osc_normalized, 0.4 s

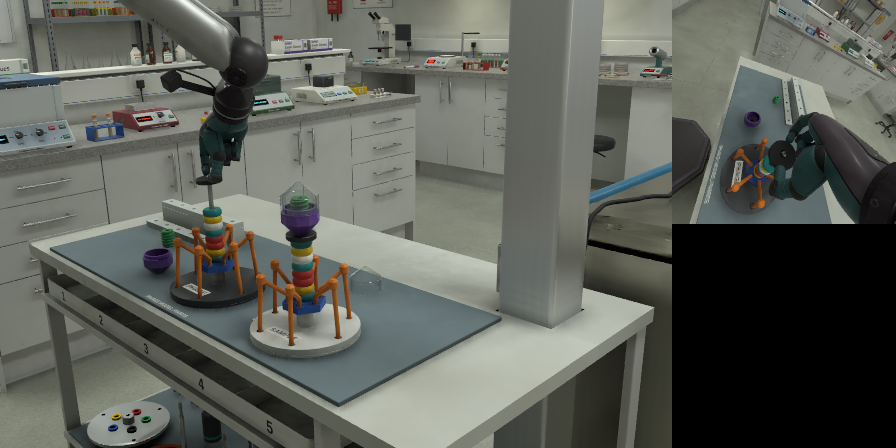R 483 -227 209, -15 6 -99, 40 92 -1, 23, tips 17 20 107, 17 72 108, 6 45 63, -10 42 56, -22 41 51. Base. Camera -159 -1251 486, 64 71 -29, 73 -68 -3

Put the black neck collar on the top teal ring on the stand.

[0.000, -0.001, -0.197, 0.000, 0.000, 0.000, 0.83, 0.000, 0.000, 0.000, 0.000, 0.000, 0.000, 0.000, 0.000, 0.000, 0.000, 0.000, 0.000, 0.000, 0.000, 0.000, 0.000, 0.000, 0.000]
